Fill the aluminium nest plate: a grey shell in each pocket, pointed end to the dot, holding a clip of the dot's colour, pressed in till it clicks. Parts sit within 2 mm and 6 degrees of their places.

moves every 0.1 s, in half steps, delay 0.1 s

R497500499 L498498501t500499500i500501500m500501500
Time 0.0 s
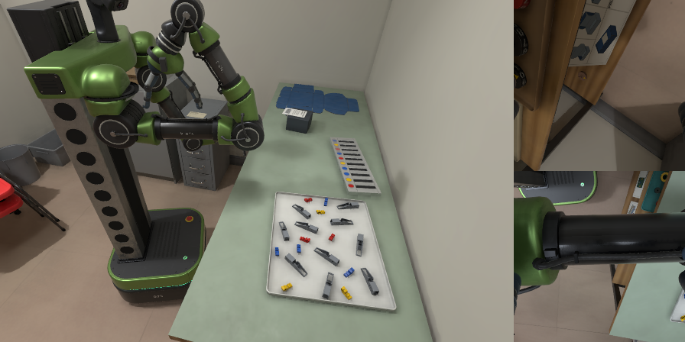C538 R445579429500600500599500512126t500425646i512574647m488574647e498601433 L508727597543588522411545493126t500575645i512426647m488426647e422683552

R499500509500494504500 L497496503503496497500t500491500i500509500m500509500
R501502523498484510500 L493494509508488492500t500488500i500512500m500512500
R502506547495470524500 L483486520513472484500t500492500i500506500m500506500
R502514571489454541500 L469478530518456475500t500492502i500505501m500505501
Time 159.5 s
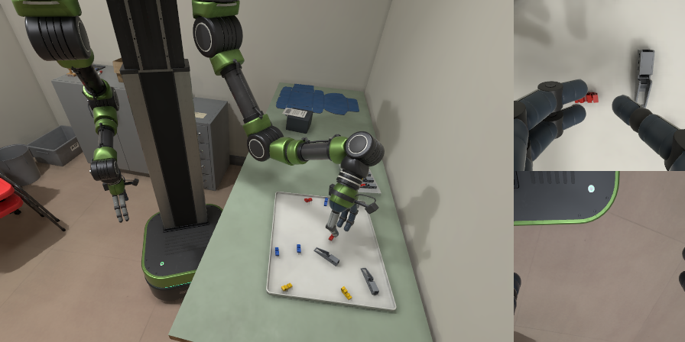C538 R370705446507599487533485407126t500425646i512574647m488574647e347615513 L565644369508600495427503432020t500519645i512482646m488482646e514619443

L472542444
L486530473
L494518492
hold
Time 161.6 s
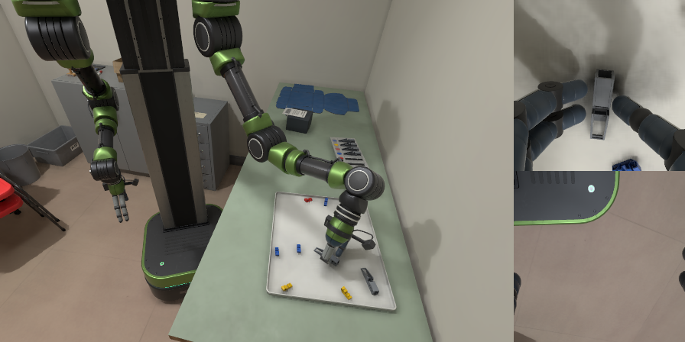C538 R370705446507599487533485407126t500425646i512574647m488574647e347615513 L560657360503600504432505427020t500519645i512482646m488482646e514614434

hold
hold
hold
Lt500496500i500503500m500504500
Lt500495500i500504500
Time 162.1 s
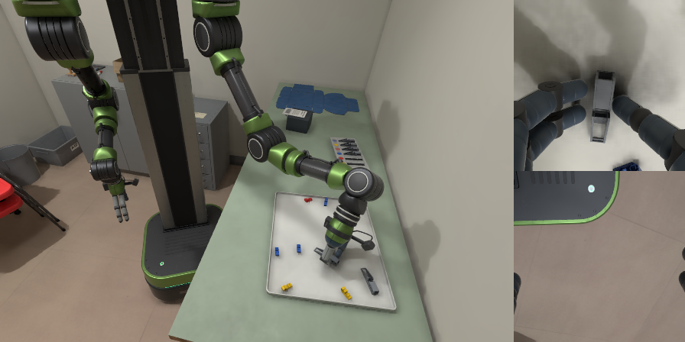C538 R370705446507599487533485407126t500425646i512574647m488574647e347615513 L561658360504600504432505427020t500519645i512482646m488482646e514614435

Lm500504500
Lt500495500i500504500m500504500
L498494501t500501500i500499500m500505500
L498478501t500498499i500501500m500501500
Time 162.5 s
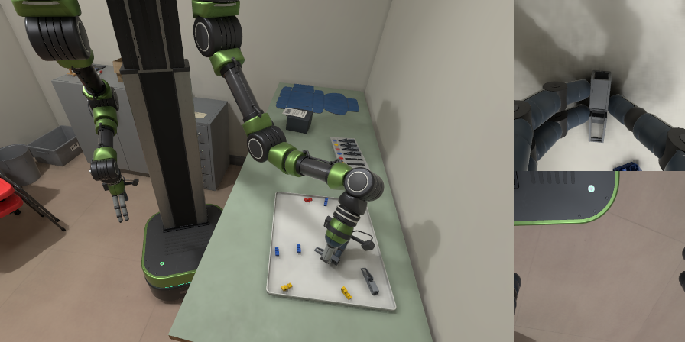C538 R370705446507599487533485407126t500425646i512574647m488574647e347615513 L561657360504600504432505426012t500515646i512485646m488486647e514614435

L501458506t500494497i500504498m500503498
L516436532500494500500t500490496i500506498m500505497
L534420566499488498500
L552424602497480497500m500506498
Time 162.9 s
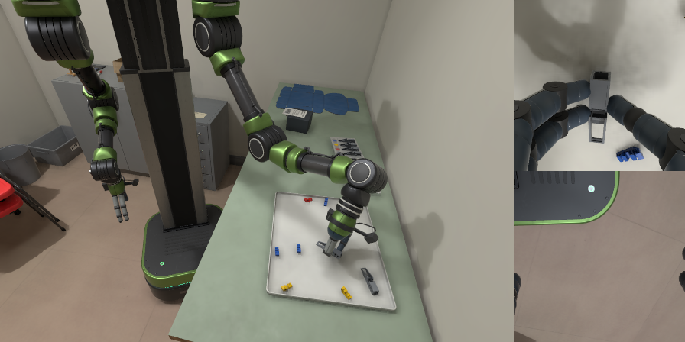C538 R370705446507599487533485407126t500425646i512574647m488574647e347615513 L562650362504600504434505425011t500514645i512485646m488486646e515614435

L564436625494476496500i500506498
L569452638491470495500t500493498
L574464643491466493500
L574472644490464491500
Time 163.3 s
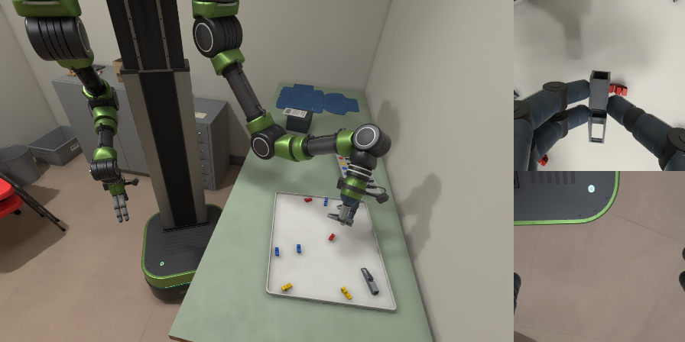C538 R370705446507599487533485407126t500425646i512574647m488574647e347615513 L573640383506600500446504416011t500514645i512485646m488486646e517618445

L574478644490464491500
L574484644492464492500
L572492645495466493500
L575496646500468496500
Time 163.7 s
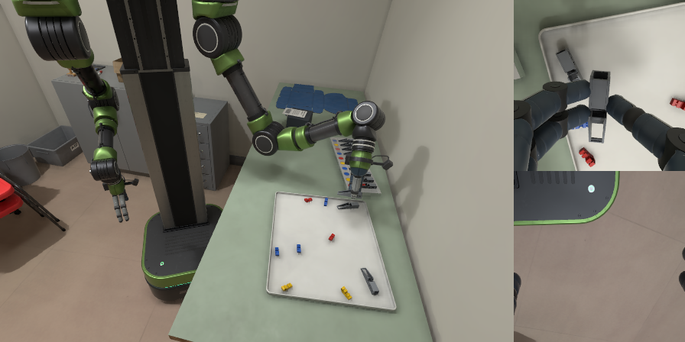C538 R370705446507599487533485407126t500425646i512574647m488574647e347615513 L586637407511599496465500406011t500514645i512485646m488486646e518622458

L575502646501470497500
L576506644504472498500
L576512644504474498500
L575520642507476501500
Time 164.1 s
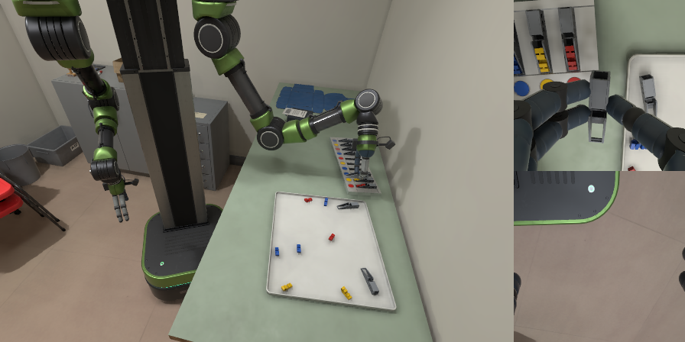C538 R370705446507599487533485407126t500425646i512574647m488574647e347615513 L599637432513599498481501402011t500514645i512485646m488486646e521623468

L572530639509480505500
L565540627509484505500
L554548607507486506500
L538548573
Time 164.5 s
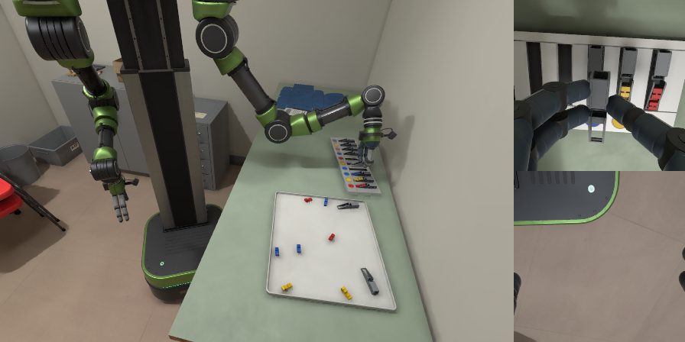C538 R370705446507599487533485407126t500425646i512574647m488574647e347615513 L611643455510599504493504400011t500514645i512485646m488486646e527620476

L522540543503494501500
L508526518
hold
hold
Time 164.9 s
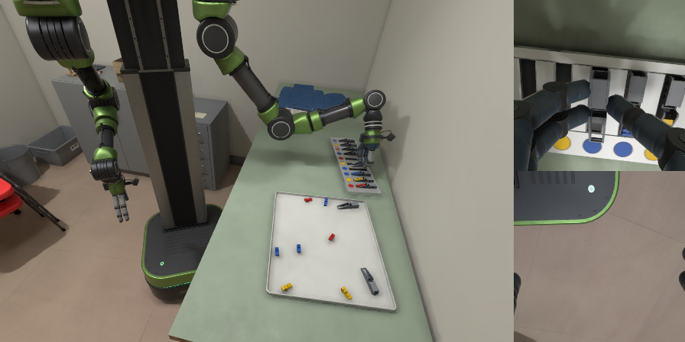C538 R370705446507599487533485407126t500425646i512574647m488574647e347615513 L615650462508600505496505400011t500514645i512485646m488486646e529619480

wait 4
L497498499
hold
hold
L497502499504502498500
L498504501506506498500
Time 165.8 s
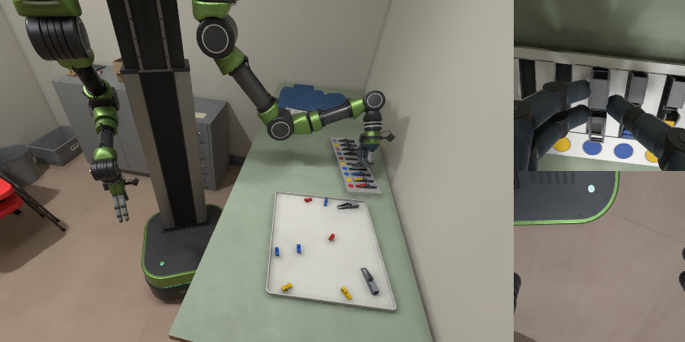C538 R370705446507599487533485407126t500425646i512574647m488574647e347615513 L615650462508600505496506400011t500514645i512485646m488486646e529619480

L498508501
L498510501
L498514501
L497516499
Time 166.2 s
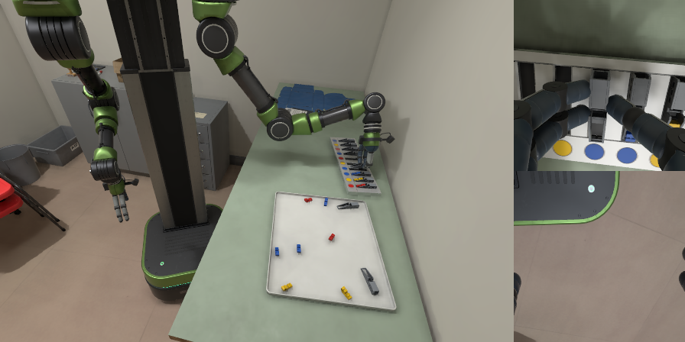C538 R370705446507599487533485407126t500425646i512574647m488574647e347615513 L615652462509599508494508401011t500514645i512485646m488486646e529619479

L496514500
L496510500501500502500
L494506501502500504500
L494504501501500506500
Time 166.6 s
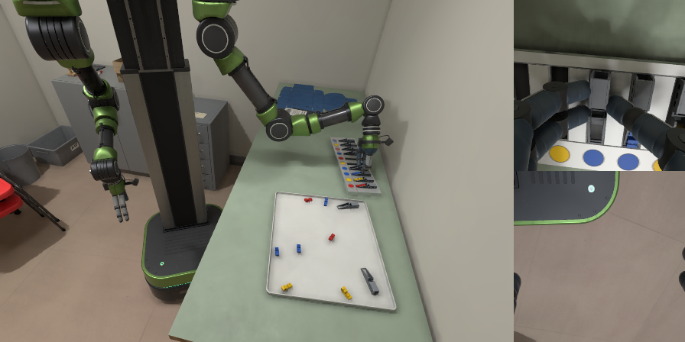C538 R370705446507599487533485407126t500425646i512574647m488574647e347615513 L615654462509599508494508401011t500513645i512485646m488486646e528620479

L496502500501500506500
L500500500499500509500
hold
hold
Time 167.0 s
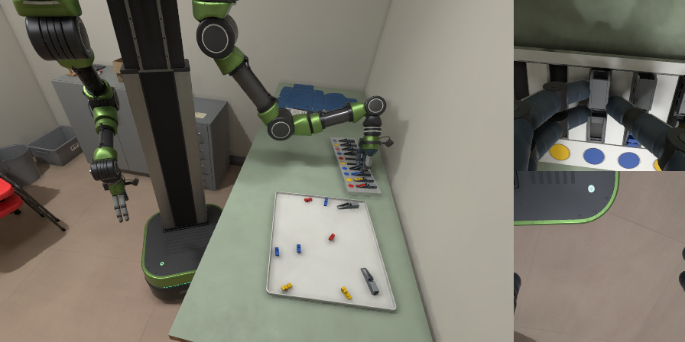C538 R370705446507599487533485407126t500425646i512574647m488574647e347615513 L615655462504600508493508401011t500513645i512485646m488486646e529619479

hold
hold
Lt500497499i500503499m500504499
Lt500499500i500501500m500501500
Lt500502500i500498500m500498500
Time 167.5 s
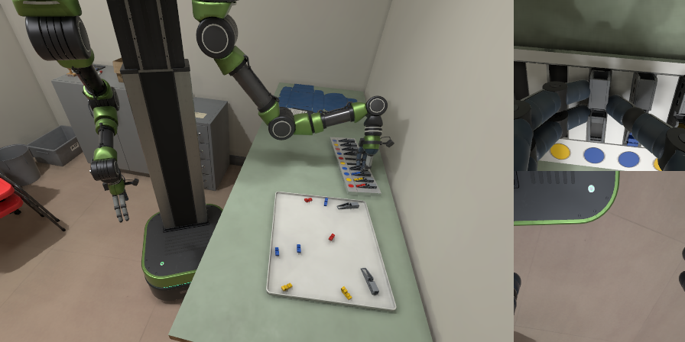C538 R370705446507599487533485407126t500425646i512574647m488574647e347615513 L615655462503600508493508401011t500513645i512485646m488486647e530618479

Lt500503500i500497500m500497500
Lt500503500
Lt500503500
Li500500499
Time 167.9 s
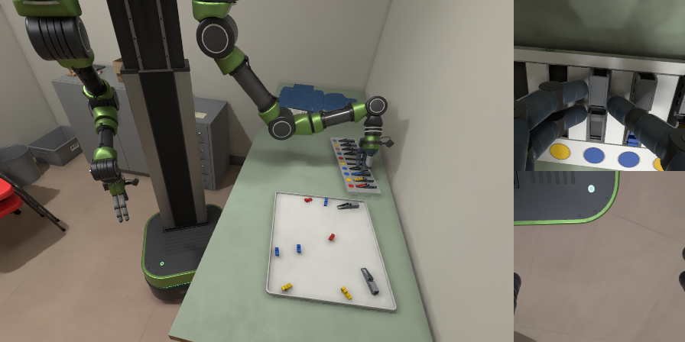C538 R370705446507599487533485407126t500425646i512574647m488574647e347615513 L615655462503600508493508401016t500515645i512482646m488483647e530618479

Lt500503501i500501500
L497490499
L497474499t500503501
L488450497498492496500
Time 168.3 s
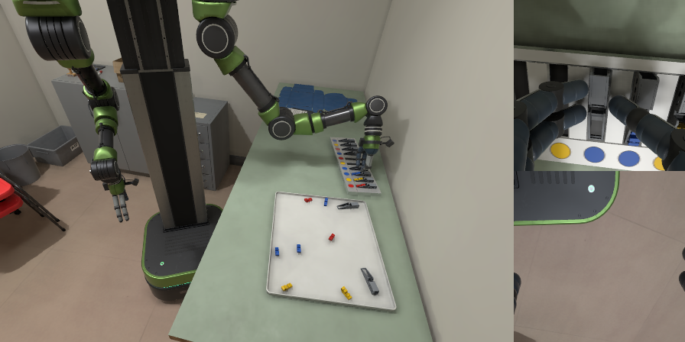C538 R370705446507599487533485407126t500425646i512574647m488574647e347615513 L615654462503600508493508401017t500517645i512483646m488482647e530618479

L468422496497478493500
L436414492495462493500i500499500
L407422490494448501500
L392444485494442507500m500499500
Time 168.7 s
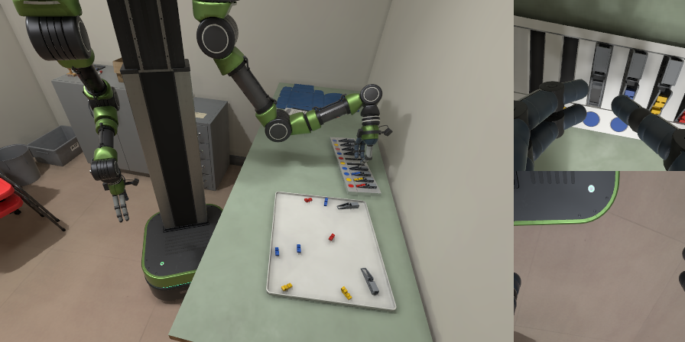C538 R370705446507599487533485407126t500425646i512574647m488574647e347615513 L609642461506600507508506400019t500519645i512483646m488482647e527621479

L389464484494444511500
L405480486497454512500
L428490489498466512500t500501500
L454496494499480507500
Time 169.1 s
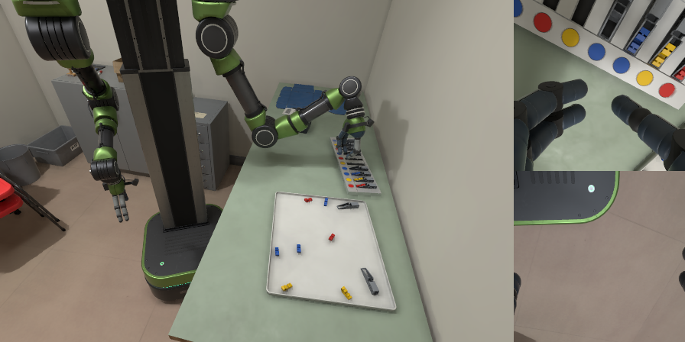C538 R370705446507599487533485407126t500425646i512574647m488574647e347615513 L591636459499600504537505407020t500519645i512482646m488482647e515628479

L475500498500490504500
hold
hold
hold
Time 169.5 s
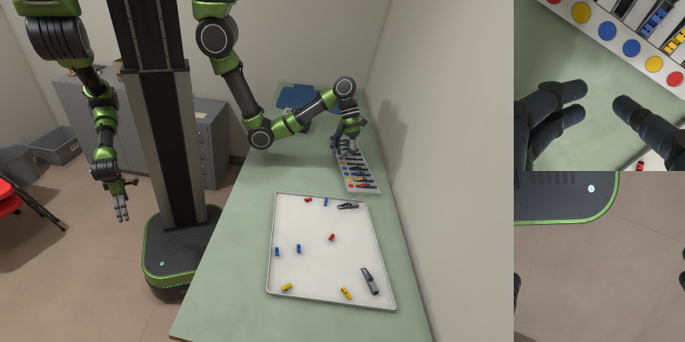C538 R370705446507599487533485407126t500425646i512574647m488574647e347615513 L587636458496600504543505410021t500520645i512482646m488482647e512629478

B501500500
B507496500
B520490500
B533483500
L496498486 B543478500
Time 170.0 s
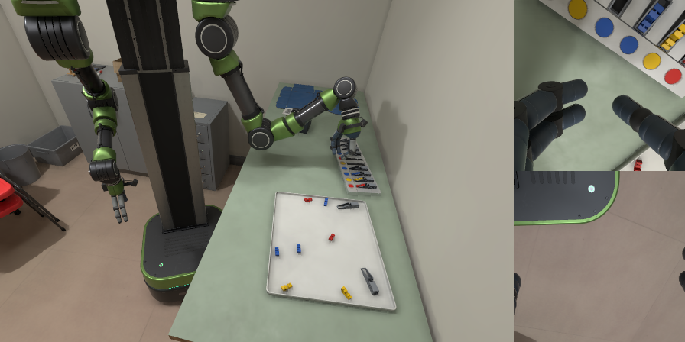C538 R369705443507599486533484407126t500425646i512574647m488574647e346615509 L586636456496600503543505410021t500520645i512482646m488482647e511629474

B549474501
L498498496 B551474501
B546476500
B538481500
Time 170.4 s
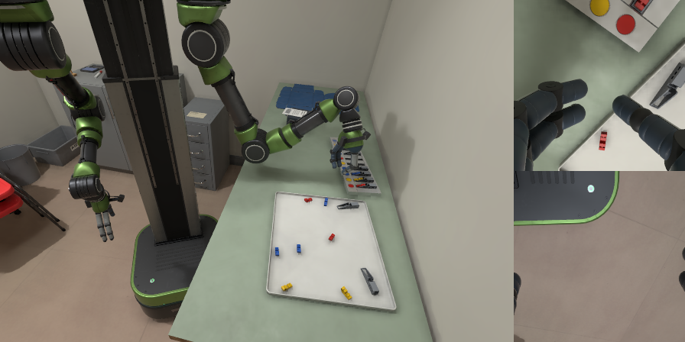C538 R364705420507599487533485407126t500425646i512574647m488574647e341615487 L581636432496600504543506410021t500520645i512482646m488482647e506629452

B526487500
B512494500
hold
hold
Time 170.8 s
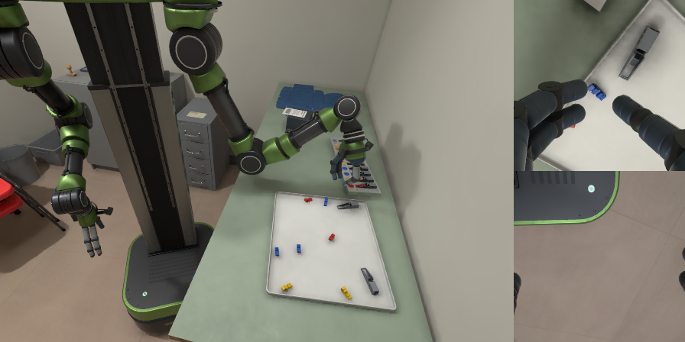C538 R361706406507599487533486407126t500425646i512574647m488574647e338615474 L578636418496600505543506410021t500520645i512482646m488482647e503629439

hold
hold
hold
hold
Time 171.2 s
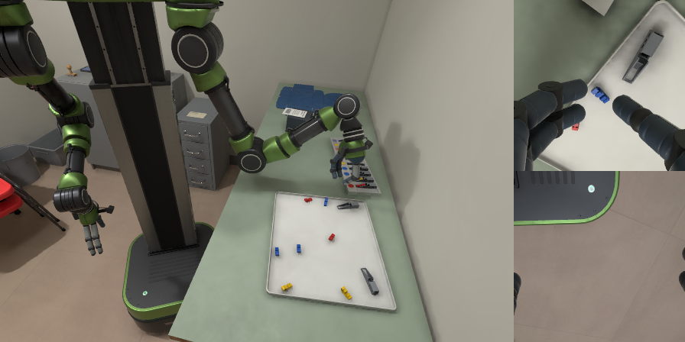C538 R361705408507599486533485407126t500425646i512574647m488574647e338615474 L578636420496600504543505410021t500520645i512482646m488482647e503629440

hold
hold
hold
hold
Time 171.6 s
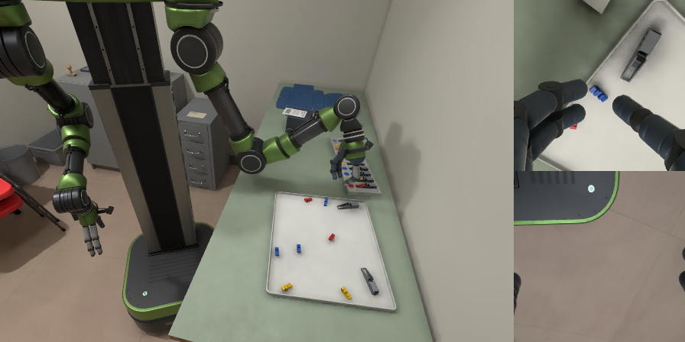C538 R361705407507599487533485407126t500425646i512574647m488574647e338615474 L578636420496600504543506410021t500520645i512482646m488482647e503629440

hold
L483498496
L464500496500496500500
L434506493499482503500
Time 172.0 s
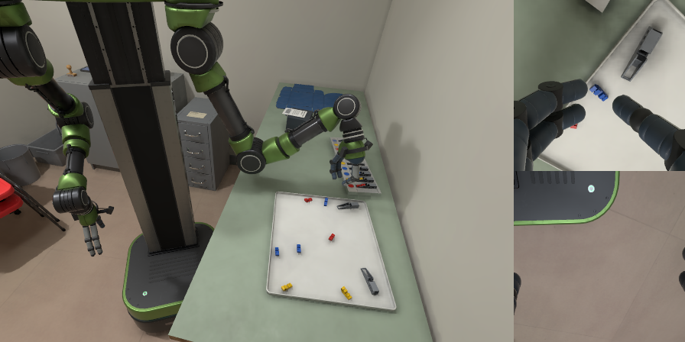C538 R361705407507599487533485407126t500425646i512574647m488574647e338615474 L577636419496600504543505410021t500520645i512482646m488482647e503629440

L411514490499466509500
L397528487498450512500
L396540485497442514500
L408556489497446512500
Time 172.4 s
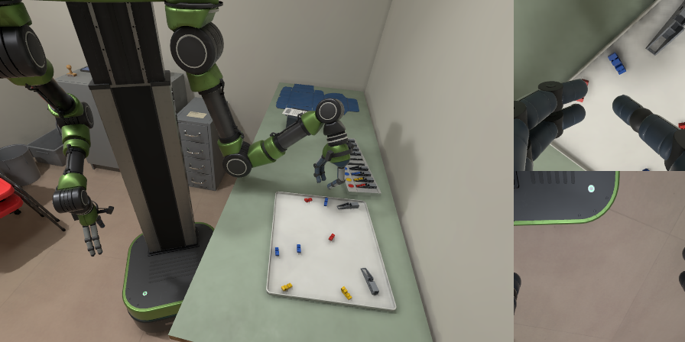C538 R361705407507599487533485407126t500425646i512574647m488574647e338615474 L563639418491600502560507420021t500520645i512482646m488482647e491634440

L429562491496456510500
L455558495497472508500
L475546498
L488528498
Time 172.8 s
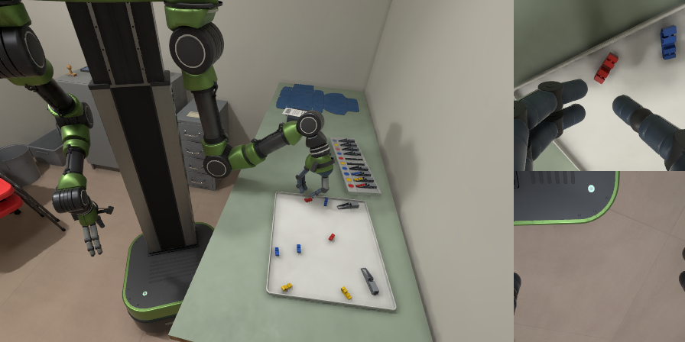C538 R361705407507599487533485407126t500425646i512574647m488574647e338615474 L551649416485599497577510437021t500520645i512482646m488482647e475637441

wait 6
L500500500
hold
hold
L502506499t500498500i500501500m500502500
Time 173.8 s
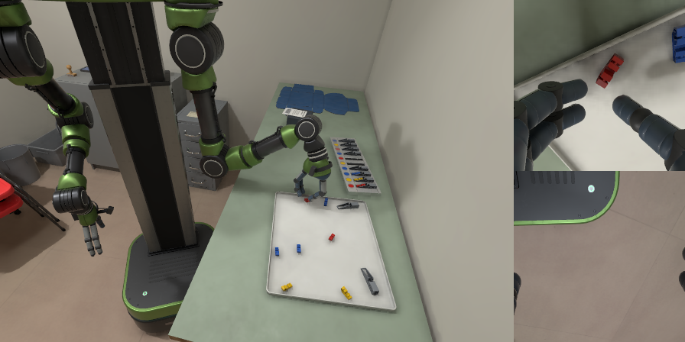C538 R361705407507599487533485407126t500425646i512574647m488574647e338615474 L551652416484599497578510438021t500520645i512482646m488482647e472637442

L503514501502498499500t500495498i500503499m500504498
L501522502t500499500i500501500m500502500
L498526501t500496499i500503499m500503499
L498526501t500501500i500499500m500499500
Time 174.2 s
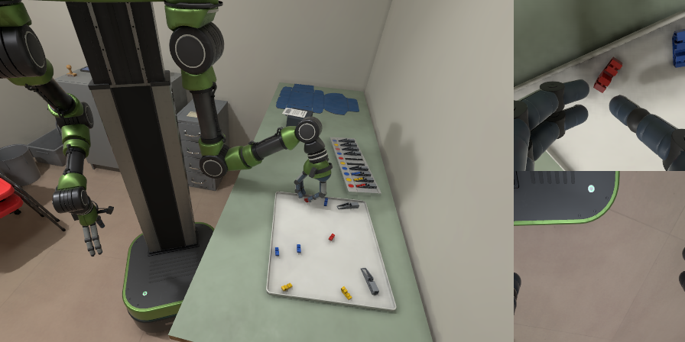C538 R361705407507599487533485407126t500425646i512574647m488574647e338615474 L551654416485599497578510438016t500517645i512484646m488484646e471637442

L499522498t500497499i500502499m500502499
L500514500t500501500i500499500m500500501
Lt500497500i500502500m500502500
Lt500495498i500504499m500504499
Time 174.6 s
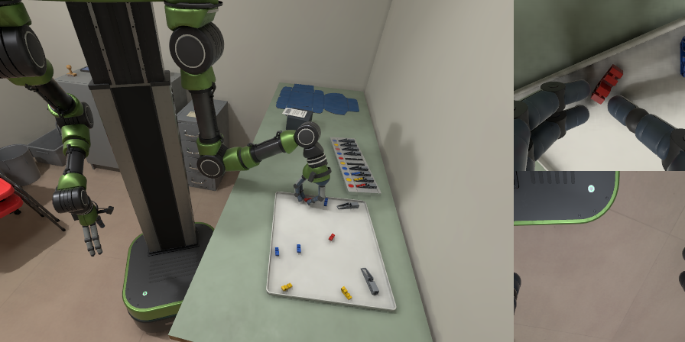C538 R361705407507599487533485407126t500425646i512574647m488574647e338615474 L551658416485599497578510438014t500515644i512484645m488485646e469638442

Lt500494498i500505499m500505498
Lt500495498m500505498
Lt500505503i500498502m500497502
Lt500507503i500497502
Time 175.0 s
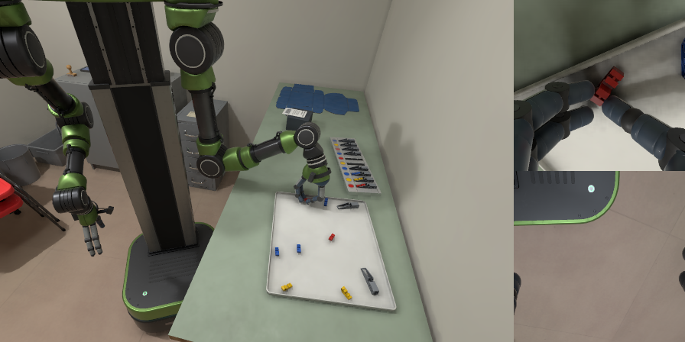C538 R361705407507599487533485407126t500425646i512574647m488574647e338615474 L551658416485599497578510438005t500510643i512488645m488489645e469638442

Lt500507503i500497502
Lt500506502i500499500m500498500
Lt500498501i500505500m500506500
Lt500497501m500506500
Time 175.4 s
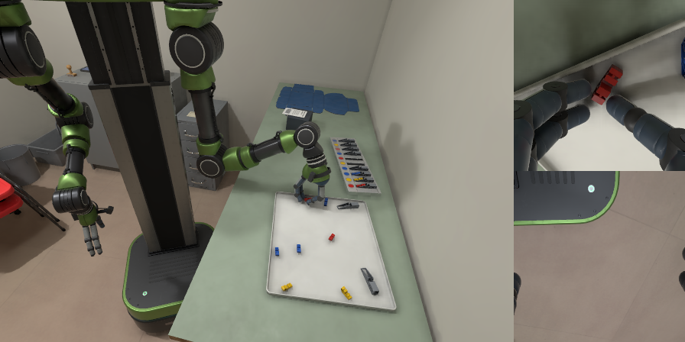C538 R361705407507599487533485407126t500425646i512574647m488574647e338615474 L551658416485599497578510438012t500514645i512485647m488485647e469638442

Lt500496501i500505500
Lt500495500i500506500m500506500
Lt500499499i500502499m500501499
Lt500497498i500504498m500503498
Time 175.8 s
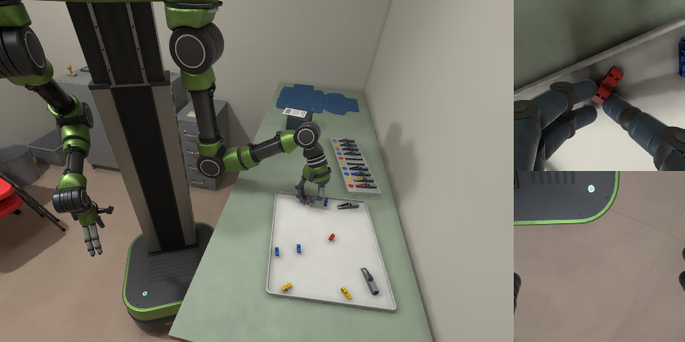C538 R361705407507599487533485407126t500425646i512574647m488574647e338615474 L551658416485599497578510438003t500511646i512489648m488492647e469638442

Lt500495497i500506497m500503498
hold
L500490500
L500472500t500496499
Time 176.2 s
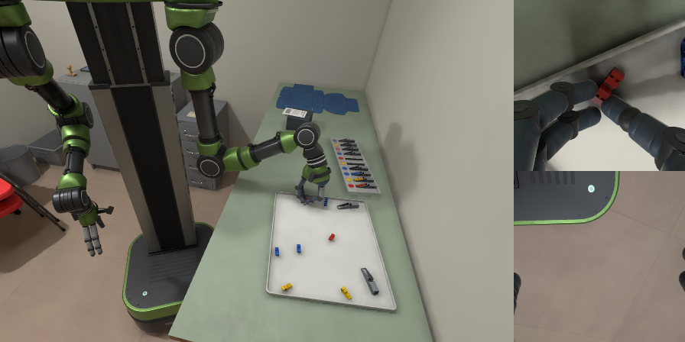C538 R361705407507599487533485407126t500425646i512574647m488574647e338615474 L551658416485599497578510438000t500510644i512490647m488495645e469638442

L509450511498510501500
L525428533498526505500
L539424557495546498500
L552432578490564482500
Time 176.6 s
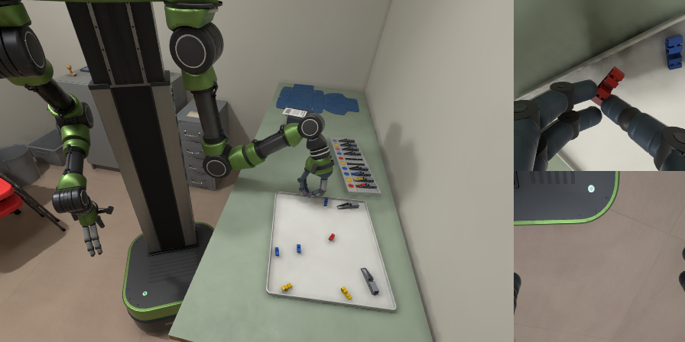C538 R361705407507599487533485407126t500425646i512574647m488574647e338615474 L553649419483599498572511432000t500510645i512490647m488496645e474637442

L556448587488572462500
L559458592494572444500
L555468590505568435500
L552474582523564432500
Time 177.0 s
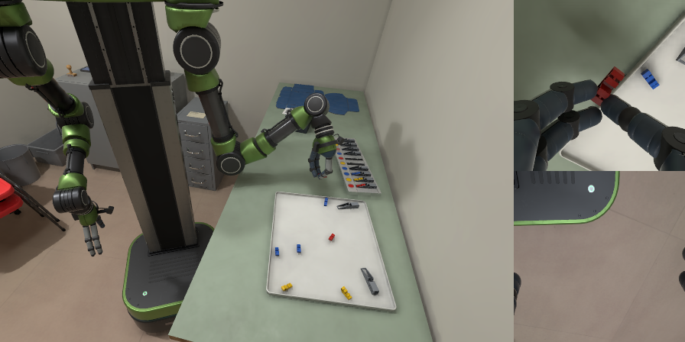C538 R361705407507599487533485407126t500425646i512574647m488574647e338615474 L563641433505600496540494408000t500510645i512490647m488496645e484636445

L546482572541560433500
L541486561558556436500
L534492551570554444500
L529494542580552453500
